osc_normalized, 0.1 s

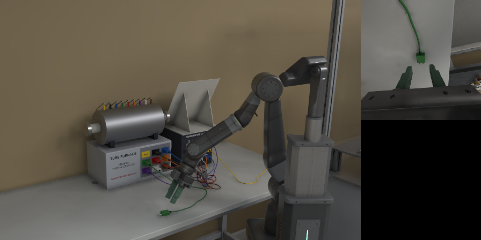R 71 461 67, -19 46 -87, -92 -39 0, 39. Base. Camera -1397 473 781, 97 -3 -25, -3 -100 1

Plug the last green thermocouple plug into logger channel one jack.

[0.000, 0.007, -0.017, 0.000, 0.000, 0.000, 0.29, 0.000, 0.000, 0.000]
